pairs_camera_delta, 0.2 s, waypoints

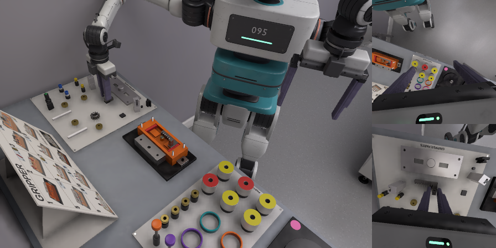R -325 -118 1105, -8 71 70, 69 55 -47, 21. L 314 -45 701, -8 70 71, 95 26 -15, 128. Base. Camera 1613, 8 -70 -71

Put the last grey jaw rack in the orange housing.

R: position x=+0 y=+0 z=+0 grip=-21 | L: position x=+0 y=+0 z=+0 | base forward=+0 left=+0 turn_left=+0.0
